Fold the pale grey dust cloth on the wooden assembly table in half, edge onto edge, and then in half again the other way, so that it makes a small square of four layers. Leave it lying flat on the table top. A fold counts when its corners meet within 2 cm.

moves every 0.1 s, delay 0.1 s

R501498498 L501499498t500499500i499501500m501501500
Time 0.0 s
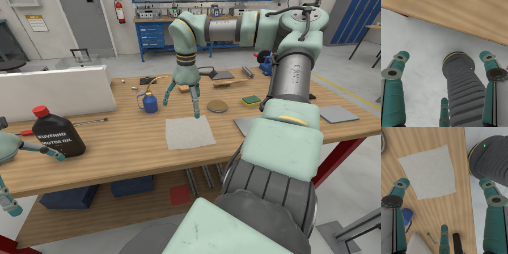C541 R496584382500600500444500417142t500418647i571541647m429541647e561521353 L397591307500600500556500583142t500582647i571459647m429459647e390534236

R500501500500497500500 L503500501502498500500t500491500i492505500m508505500
R498506503500492500500 L507502506505495501500t500488500i490506500m510506500
R495513508500486500500 L513505512510491502500t500489500i490505500m510505500
R493519511500480500500 L518507518514488502500t500492500i490505500m509505500
R492523514501476500500 L522509522517486502500t500494500i490505500m510505500
R492524515501474500500 L524510524518484501500t500495500i491506500m510506500
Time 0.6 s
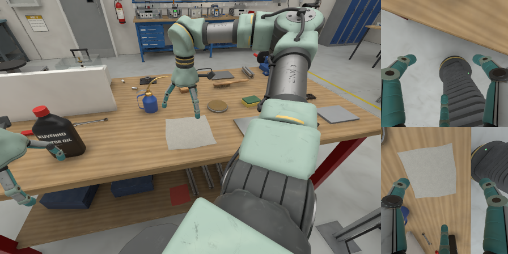C541 R495588384500600499454499411142t500418647i571541647m429541647e559522354 L400592310498600508550494587119t500568647i558466647m442466647e389537236

R492525515501474500500 L525510524519484500500t500495500i491506500m509506500
R492525515500474501500 L525510524519484499500t500493500i490506500m510506500
R492526515500474501500 L525510524520484499500t500492500i490506500m510506500
R492526515500474501500 L524510524520485498500t500491500i490506500m510506500
R492526514501474500500 L525510524520485497500t500492500i490506500m510506500
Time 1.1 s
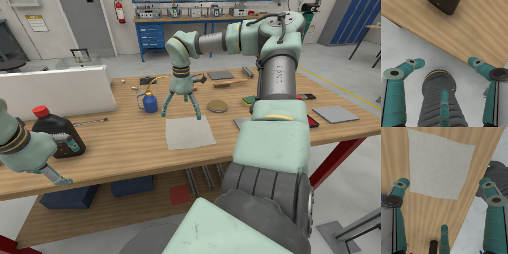C541 R491598391500600499488499401142t500418647i571541647m429541647e552524357 L409597321494595531530472591089t500558647i543475647m457475647e388547237

R492526513501473500500 L524510524520485497500t500492500i489506500m511506500
R493527512501473500500 L524511524520486496500t500492500i489506500m511506500
R494528510500473500500 L525511525520486495500t500489500i495503500m505503500
R496529508500474500500 L525511525520487494500t500488500i495503500m505503500
R497530505500474501500 L525511525520487494500t500487500e511533511
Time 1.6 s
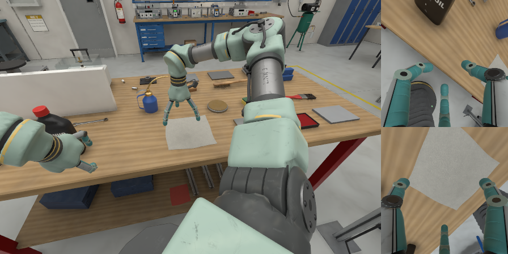C541 R488609396500600500524500403142t500418647i571541647m429541647e545528360 L418601332489584553511448585058t500544647i529483647m471483647e390558239

R498529503501475501500 L523510523520488494500t500496499i494503498m506503498e512526512
R499527500501477501500 L522509521519489494500t500488496i482510493m518510493e511518511
R501523499501480500500 L518507517516491494500t500496499i496502499m504502499e509512509
R501518498500484500500 L515506513513494495500t500488497i490506496m510506496e507507507
R501512498500489500500 L510504509509496497500t500501502i509495503m491495503e506502507
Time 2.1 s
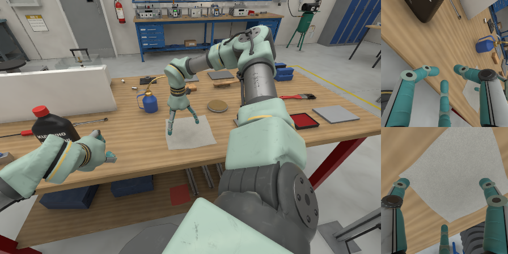C541 R487621398500600500554500416142t500418647i571541647m429541647e542533363 L427605342486569571492428569028t500528645i517490643m483490643e394568243

L506501504505498498500e504500505
Lt500505502e503500504
hold
hold
hold
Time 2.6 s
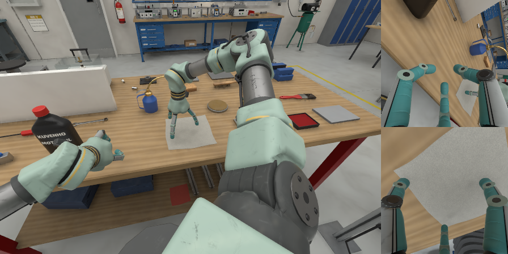C541 R487624398500600500562500422142t500418647i571541647m429541647e541534363 L430606344485564575488423563042t500529646i525486646m475486646e395568245

hold
hold
R501497497 L500498498
R501496497 L500497497
hold
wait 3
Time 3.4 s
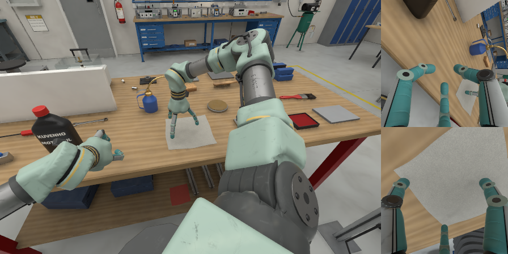C541 R488624398500600500562500422142t500418647i571541647m429541647e541534363 L430605344485564575488423563042t500529646i525485646m475485646e394567244

R500499498
R500501498
R500503498
R501505498
R501506498
R501506498
R501505498
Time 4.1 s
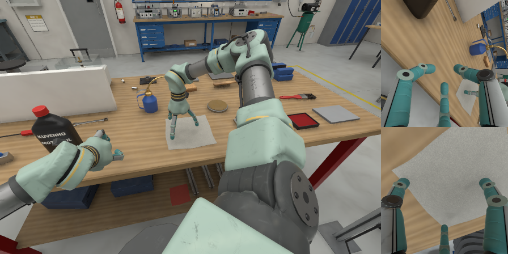C541 R487626398500600500562500422142t500418647i571541647m429541647e541534363 L430605344485564575488423563042t500529646i525485646m475485646e394567244

R501505498
R500505499
R500505499
R500505499
R501505498
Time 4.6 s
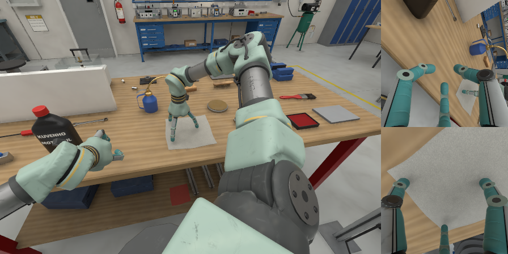C541 R487629398500600500562500422142t500418647i571541647m429541647e540536364 L430605344485564575488423563042t500529646i525485646m475485646e394567244

R501505498
R501505498
R501505498
R500505498
R500498498
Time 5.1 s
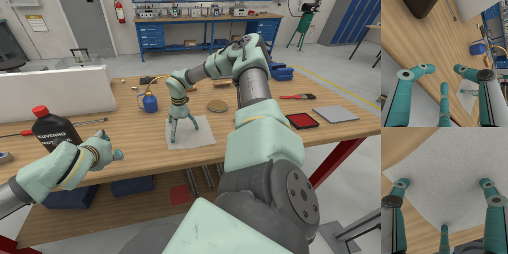C541 R487631398500600500562500422142t500418647i571541647m429541647e539537364 L430605344485564575488423563042t500529646i525485646m475485646e394567244

hold
hold
hold
hold
hold
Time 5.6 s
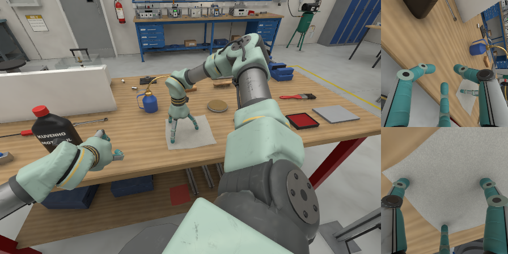C541 R487631398500600500562500422142t500418647i571541646m429541647e539537364 L430605344485564575488423563042t500529646i525485646m475485646e394568244

hold
R501499499
R501500499
R501501498
R501502498
hold
Rm500499500
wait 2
R500501498
R494501495
R487502492
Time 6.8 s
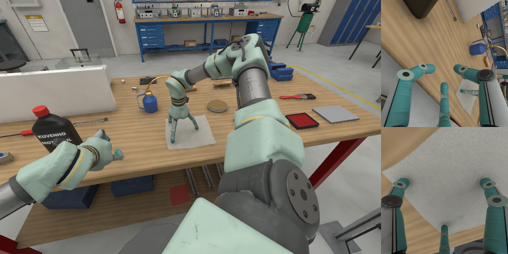C541 R487631398500600500562500422142t500418647i571541646m429541646e539537364 L429605344485564575488423563042t500529646i525485646m475485646e394568245

R478502488500499500500i499499501m500499501
R472502485i498499501
R468502483500498500500
R467502482
R467502482i497499501
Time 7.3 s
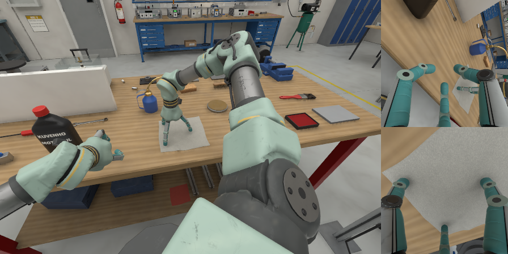C541 R477631394500600499563500423142t500418646i572541646m429541647e530535365 L429605344485564575488423563042t500529646i525485646m475485646e394568245

R467502482501498500500
R466502482
R467502482
R469502483500499500500
R472502485
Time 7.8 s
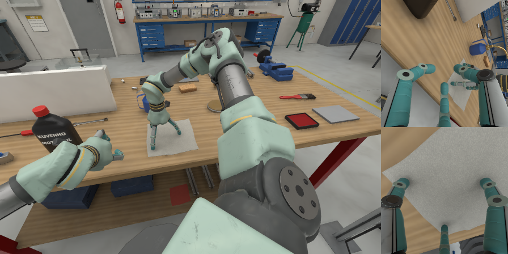C541 R465631388500600500565500424142t500418647i571541646m429541647e521534365 L429605344485564575488423563042t500529646i525485646m475485646e394568245

R477502488501499500500
R483502490501499500500m501498500
R489502493i497498502
hold
hold
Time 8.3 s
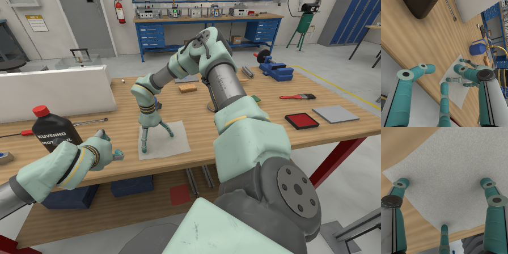C541 R457631385500600500566500425142t500418646i572542646m429541647e514533364 L430605344485564575488423563042t500529646i525485646m475485646e395568245

Rm500499500
Ri495498501
Rt500502500m501498500
R500497498501501500500t500510500i490495500m508495500 L503500501
R501489498502504500500t500513500i489493500m511493500 L507501504
R501480498504506501500t500512500i489493500m512493500 L512503507
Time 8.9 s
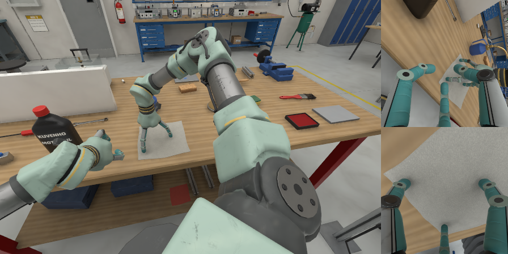C541 R457631384500600500565500424137t500424647i566539647m433538646e513533364 L430605344485564575488423563042t500529646i525485646m475485646e395567245

R501473498505507501500t500508500i490494500m511494500 L515503509e511498513
R503470496505508502500t500506500i489494500m511494500 L516503509e512496514
R505471496505508501500t500505500i489494500m512493500 L516503509e513495515
R509473494504508502500t500505500i489494500m511494500 L515504509e513498514
R513477493505508501500t500507500i489494500m511494500 L515504510e513500513
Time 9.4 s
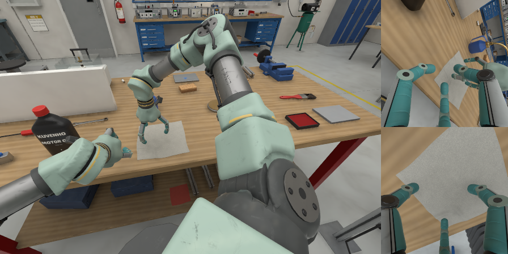C541 R458622384498600506557506418101t500437647i549528646m452528646e516526362 L435607348485564575488423563042t500529646i525485646m475485646e399566249

R518481490504508501500t500508500i489494500m511494500 L514504510e514502513
R522485489505508501500t500509500i490494500m511494500 L515503510e514501513
R524490488504508502500t500509500i490494500m510494500 L515504509e514502512
R525493488504508502500t500509500i490494500m510494500 L516504509e514502512
R526496488504508502500t500511500i490494500m509495500 L515504509e515501513
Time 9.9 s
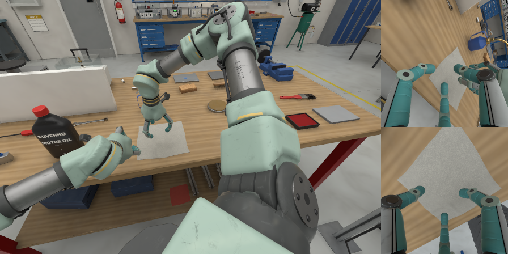C541 R466616380497599513547513413065t500451647i532519647m469518646e527520360 L442610353485564575488423563042t500529646i525485646m475485646e405566255

R526497487505508502500t500512500i496497500m504498500 L515504510
R526499487505508502500t500512500i496498500m503498500 L514505510
R525498487505507502500t500512500 L515504510
R526499487504507502500t500511497i484491494m515491495 L515505509
R526500488504508502500t500503500i499499500m501500500 L515505509e516503511
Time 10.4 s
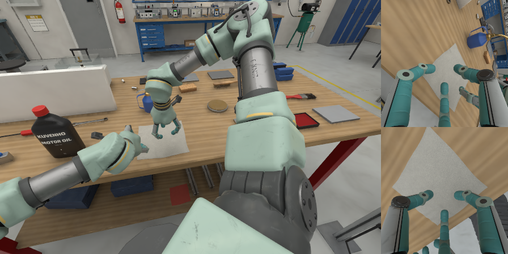C541 R475615377496598519538519410044t500468647i526515646m475515646e536519359 L447612357485564575488423563042t500529646i525485646m475485646e409567259

R527501488504508502500t500507498i494496498m507496498 L514507509e516504510
R526502488504508502500t500499501i507504502m493504502e526510499 L514508509e516503510
R525504488504508503500i505503502e526513499 L512510507e515504509
R524507488504508503500 L511512506500501500500e513504508
R520511490504507503500 L507513504e510504506
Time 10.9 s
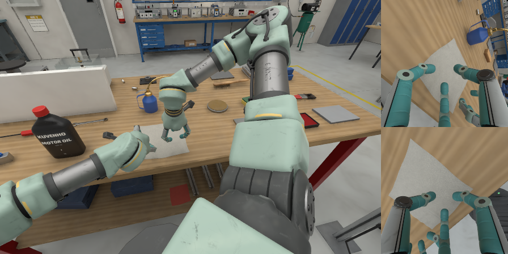C541 R486617372495597525526526407041t500471646i525514647m475514646e549523358 L452616361486564575488423563042t500529646i525485646m475485646e416568263

R514514492504506502500 L504513502e508506504
R508515494504505502500 L502511500e505505502
R504513496503505501500 L501509498e504503502
R501510497 L500507498
R501505498501502501500
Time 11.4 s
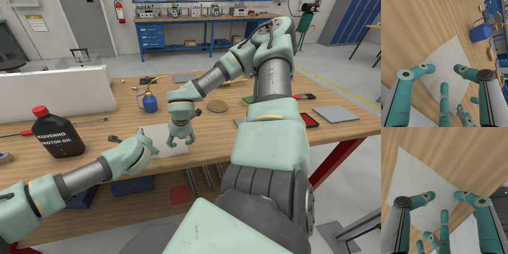C541 R489623370495595530519530407042t500471646i525514647m474515646e551528359 L453621362486564575488423563042t500529646i525485646m475485646e418569264

R500501499
hold
hold
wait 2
R500500498 L500500498
R500502498 L500502498
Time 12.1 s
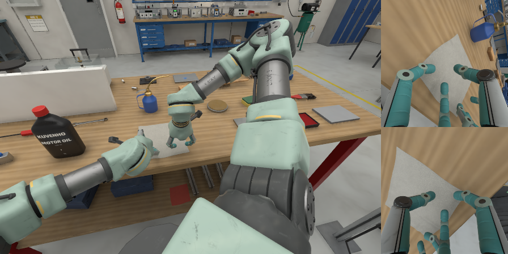C541 R489623371494595530518531407042t500471646i525514647m474515646e551528359 L453621362486564575488423563042t500529646i525485646m475485646e418569264

R499503498 L500504498
R499504498 L500506498e503500502
R498505498 L500506498
R498505498 L500506498
R499505498 L500506498
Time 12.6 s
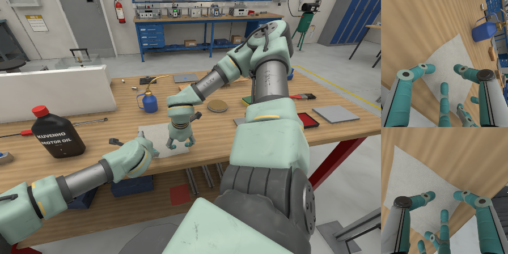C541 R488625370494595530518531407042t500471646i525514647m474515646e549529360 L453624362486564575488423563042t500529646i525485646m475485646e418569264

R499505498 L500506497e503501502
R500505498 L500507497e503500502
R500506498 L500506498
R500505499 L501506499
R501506499 L501505499
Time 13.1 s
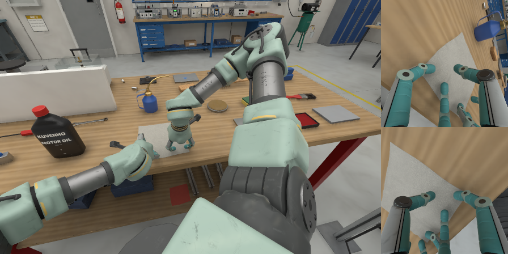C541 R488628370494595530518531407042t500471646i525514647m474515646e548530360 L453626362486564575488423563042t500529646i525485646m475485646e418569264

R501505499 L501506498e504502502
R501506498 L500505498e504502502
R500505498 L500505498e504501502
R500498499 L500498498e501503500
Rm500501501 L500497499e501501501
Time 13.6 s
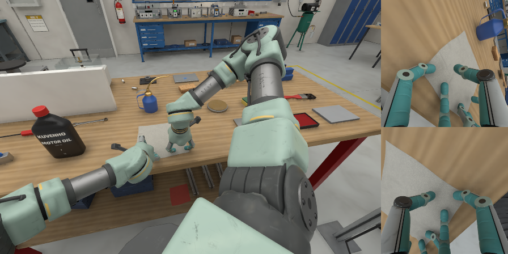C541 R488630370494595531518531407042t500471646i525513646m475514646e547532361 L453629362486564575488423563042t500529646i525486646m475486646e419570265

Ri500503500 Li501498501e501502501
R501498499i500502500
hold
hold
hold
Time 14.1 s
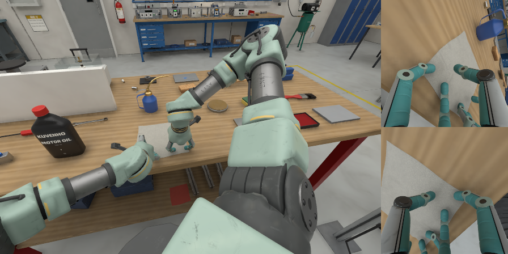C541 R488629370494595530518531407042t500471646i525515646m475515647e547532361 L453628362486564575488423563043t500529646i526485647m475486646e419570265

hold
R500500498 L500499499
R500501499i501500500 L500500500
R500502499
R500503500m499501500
R501502500i500501501 L500500500
Li499500500
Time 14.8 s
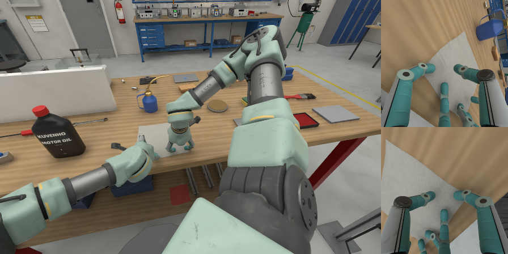C540 R488630370494595530518531407042t500471646i526514646m475514646e547532362 L453629362486564575488423563043t500529646i526486647m475486646e419570265

Rm498502501
L500500500
Li500499500
Li500498500m500499501
Ri501502502m498503502
Ri501503502
hold
Ri500502501m499502501 Lt500499500m501499500
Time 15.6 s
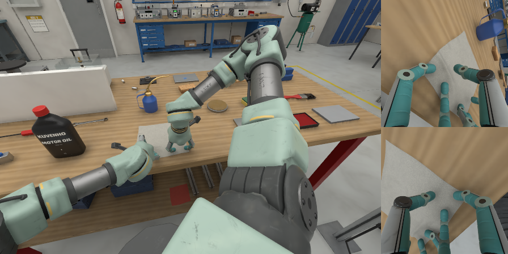C540 R488630371494595530518531407042t500471646i525514647m475514646e547532362 L453629363486564575488423563042t500529646i525486646m475486647e419571265

R500502499t500504500i496498500m504498500 L501500499t500495500i496501500m505502500
R498502498i495498500 L503501499
R497503497t500504500m504498500 L504502499t500495500i496501500m505502500
R497502496t500504500i496499500m504498500 L505501498t500495500i496501500m505502500
R498502496t500504500i496499500m503498500 L504501498t500495500i496501501m504502500
R498501496t500504501i496499501m503499501 L504501498t500495500m504502500
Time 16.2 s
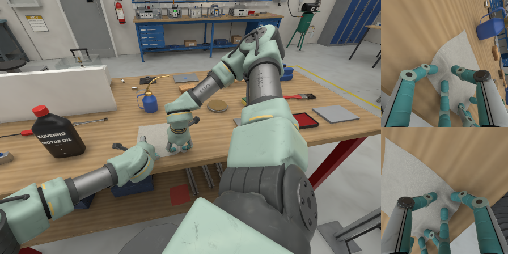C540 R487630370494595530518531407030t500475646i520510646m480511646e546532362 L454629363486564575488423563030t500523646i521489646m481489647e420571265

R498501497t500504500i497500501m503499501 L504501498t500495500i496501500m505502500
R498501497t500505500i497500501m503499501 L504501498t500495500i495501500m505502500
R497502497t500505500i496499501m503499501 L504500498t500495500i495501500m505502500
R497502497t500505500i496499501m503499501 L503500498t500495500m505502500
R497502497t500505500i496499501m503499501 Lt500495500i496501500m505502500
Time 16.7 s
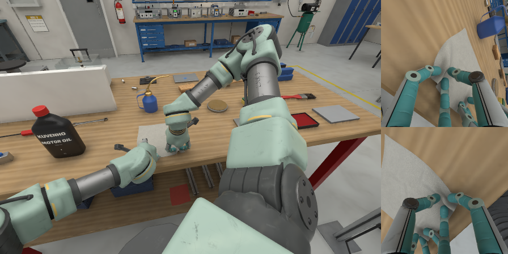C541 R486630369494595530518531407017t500483647i515507646m485508646e544532362 L455630362486564575488423563015t500515647i515493646m486493647e421572266

R498502497t500505500i495500501m503499501 Lt500495500i496501500m505502500
R498502497t500505500i495500500m503499501 L501499499t500495500i496501501m505502500
Rt500505500i495499500m503499501 Lt500495500i496501501m505503500
Rt500505500i495499500m503499501 Lt500495500i496502500m505503500
Rt500506499m503499500 Lt500494499i494502499m506503499
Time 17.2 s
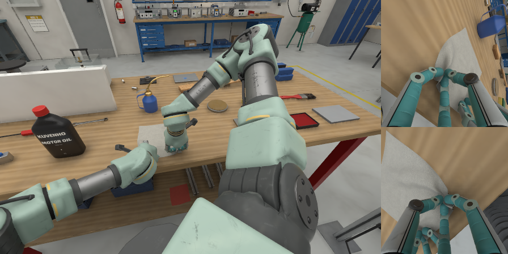C541 R484631368494595530518531407004t500489647i509503646m491505646e542531363 L456630362486564575488423563002t500508647i510495647m493496647e421572266

Rt500502499i499502500m504498500 Lt500493499i493503499m507504499
Rt500504498i497501499m501500500 Lt500497498i496501498m504502498
Rt500515492i483493490m515492491 Lt500485491i481510488m519511487e502496502
Rt500525484i471486478m526486479 Lt500474483i469517475m531517473
Rt500531478i464482468m533482469 Lt500468477i463521466m538521463
Rm532482471 Lm537521464
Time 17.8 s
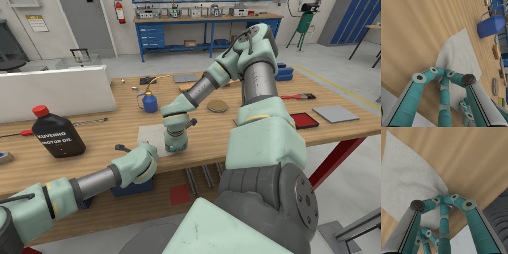C540 R484630368494595530518531407001t500490648i509502647m493503646e542531363 L456630362486564575488423563000t500506648i509496648m495497648e421571266

Rt500530479 Lt500469478
Ri465483470
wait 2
R501499500 L501498498
R500491499 L500490499
R499482499 L499480498
R497472498 L498471498
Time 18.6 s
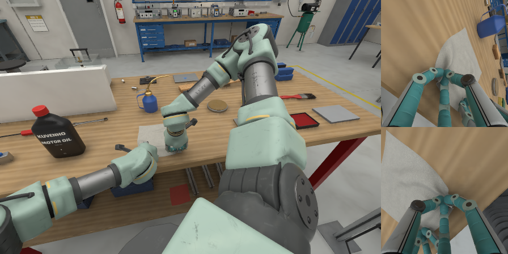C541 R485630368494595530518531407000t500491647i508502646m494503645e543530362 L456629362486564575488424563000t500505647i508495648m495497648e421569266

R496467497 L497467497
R496466497 L496466497
R496468497 L496468498
R497476498 L497476498
hold
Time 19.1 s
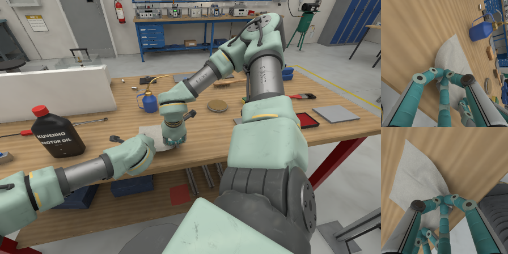C541 R483619367494595530518531407000t500491647i508502646m494503645e545525360 L455618362486564575488423563000t500505647i508495648m495497648e419562266

R500494499
hold
Li464521467
hold
hold
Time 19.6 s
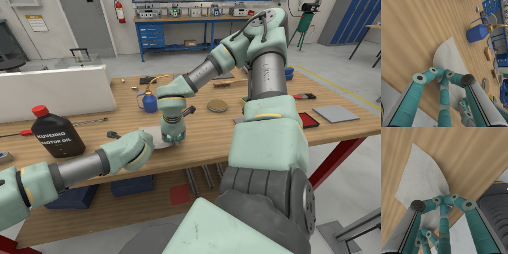C541 R483616367494595530518531407000t500491647i508502646m494503645e545523359 L454615361486564575488424563000t500505647i508495648m495497648e418560265

hold
hold
hold
hold
hold
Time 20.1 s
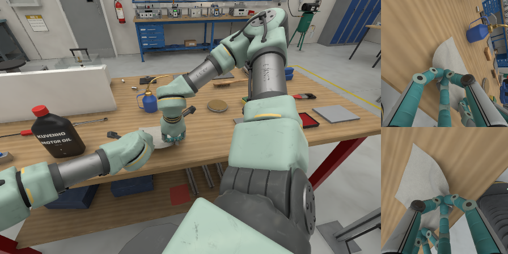C541 R483616367494595530518531407000t500491647i508502646m494503645e545523359 L454615361486564575488423563000t500505647i508495648m495497648e418560265

hold
hold
hold
hold
hold
hold
